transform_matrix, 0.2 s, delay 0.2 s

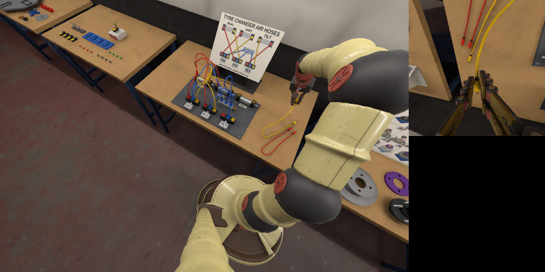R 642 -233 217, 12 -38 -92, 40 86 -31, 12. Base. Camera 37 201 855, 41 8 -91, 18 -98 0
matrix: -0.911 0.396 0.119 0.642 0.326 0.865 -0.382 -0.233 -0.254 -0.309 -0.917 0.217; gripper: 0.012
base: 0.000 0.000 0.000

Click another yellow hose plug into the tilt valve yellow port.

matrix: -0.977 -0.154 0.146 0.616 -0.212 0.740 -0.638 -0.164 -0.010 -0.655 -0.756 0.254; gripper: 0.000
